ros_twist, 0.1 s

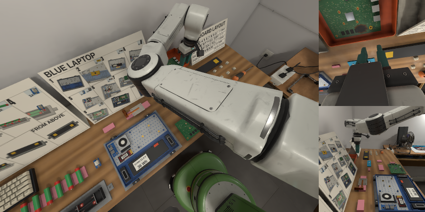R 794 -229 88, 1 0 -100, 0 -100 0, 27. Base. Head -35 68. Camera 489 162 568, 31 -22 -93, -57 -82 0

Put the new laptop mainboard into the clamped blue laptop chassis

twist: {linear: {x: -0.221, y: 0.068, z: -0.008}, angular: {x: 0.00, y: 0.00, z: 0.00}}
gripper: {position: 0.027}
cmd_vel: {linear: {x: 0.000, y: 0.000}, angular: {z: 0.00}}
head: {pan: 0.00, tilt: 0.00}
